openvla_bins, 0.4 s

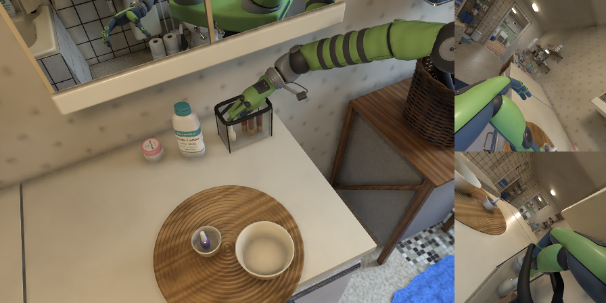R 26 -94 1033, -49 54 68, -68 24 -69, 8, tips 16 24 147, 15 60 144, 6 33 80. L 54 302 589, -49 -47 73, 86 -42 30, 118, tips 15 27 141, 23 -110 144, 6 -110 144. Camera 1699, -9 -64 -77

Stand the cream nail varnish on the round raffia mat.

122 135 142 135 131 114 20 128 128 128 128 128 128 128 128 128 128 128 128 128 128 128 255 128 128 128 128 128 128 128 128 128
